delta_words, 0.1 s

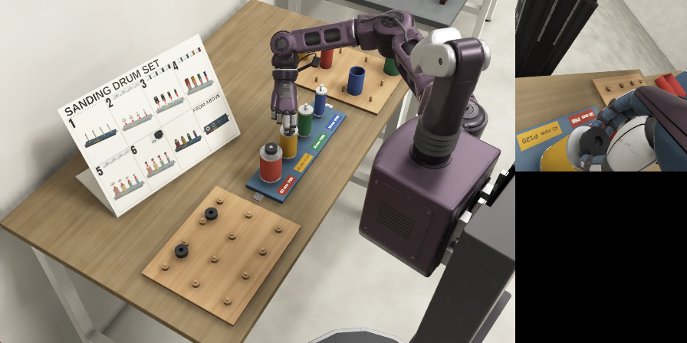R 76 986 1044, 0 100 0, -2 0 -100, 25, tips 13 21 104, 20 59 105, 5 58 105, -8 34 54, -18 33 49. Base. Camera 1107, 0 74 67, 100 0 0

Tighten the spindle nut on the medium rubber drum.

R right 1 cw 14 close 16t502520493i499490497m500489496r500500499l501500499 B500500500
